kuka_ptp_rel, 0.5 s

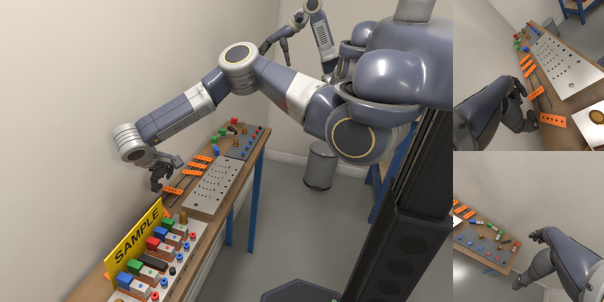R joints 78 69 -29 106 71 -116 3, 375 -434 324, 0 0 -100, 100 0 0, 96, tips 15 -12 123, 21 106 124, 4 106 125, -13 107 122, -28 104 102. L joints -25 94 120 70 -73 -85 -138, 551 134 73, 11 -1 -99, -5 100 -1, 19, tips 16 -23 106, 17 -69 106, 6 -44 73, -10 -40 65, -21 -39 59. Torso joints 678. Base. Camera 156 661 581, 30 -80 -52, -93 -36 2

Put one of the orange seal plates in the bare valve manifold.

R: PTP_REL {A1 -0.07, A2 0.09, A3 0.02, A4 0.07, A5 0.04, A6 -0.06, A7 0.16}
L: PTP_REL {A1 -4.37, A2 -5.48, A3 4.11, A4 -4.27, A5 5.02, A6 8.07, A7 0.74}
L: GRIP(20.5)
L: SET_thumb({thumb_x -0.1, thumb_y 0.7, thumb_z 1.2})
L: SET_index({index_x -0.7, index_y -3.4, index_z 1.9})
L: SET_middle({middle_x 0.0, middle_y 0.0, middle_z 1.0})
L: SET_little({little_x 0.0, little_y 0.1, little_z 1.2})
